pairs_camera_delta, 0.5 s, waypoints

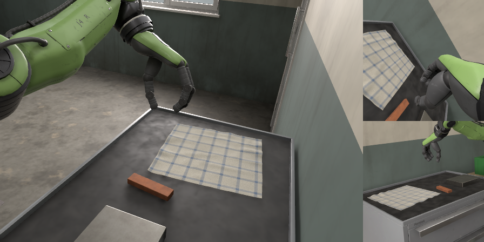R -31 -34 544, -6 99 16, 99 8 -11, 34, tips 15 23 124, 21 71 125, 4 71 125, -12 72 122. Camera 391, 8 -89 -46

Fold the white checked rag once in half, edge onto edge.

position x=-10 y=+117 z=+60 rotation rx=+0.5 ry=+0.5 rz=+0.2 grip=+1 thumb thumb_x=+0 thumb_y=+0 thumb_z=+0 index index_x=+0 index_y=+1 index_z=+0 middle middle_x=+0 middle_y=+0 middle_z=+0 ring ring_x=+0 ring_y=+0 ring_z=+0
